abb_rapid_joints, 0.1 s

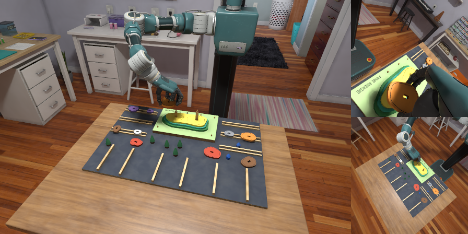R joints 100 61 -110 89 133 -74 -87, 490 -233 134, 0 0 -100, -27 96 0, 57, tips 15 11 124, 24 83 126, 6 83 125, -10 43 56, -22 41 51. Torso joints 612. Camera 1282 -30 667, -78 -17 -60, -21 98 0
MoveAbsJ [100.2,60.8,-109.6,89.3,132.8,-74.4,-87.2], vmax, fine, tool0;
g_MoveTo 56.9;
Set_thumb [15.0,11.1,124.4];
Set_index [23.6,83.0,125.6];
Set_middle [6.3,83.1,125.4];
Set_ring [-10.5,43.1,55.7];
Set_little [-21.9,41.5,51.0];
Set_torso [612.3];

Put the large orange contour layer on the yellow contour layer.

MoveAbsJ [98.8,56.5,-108.2,87.1,133.2,-79.6,-93.2], vmax, fine, tool0;
g_MoveTo 41.9;
Set_thumb [15.2,24.3,123.3];
Set_index [22.8,75.9,125.2];
Set_middle [6.4,75.7,124.4];
Set_ring [-10.7,43.4,55.4];
Set_little [-21.5,41.4,51.0];
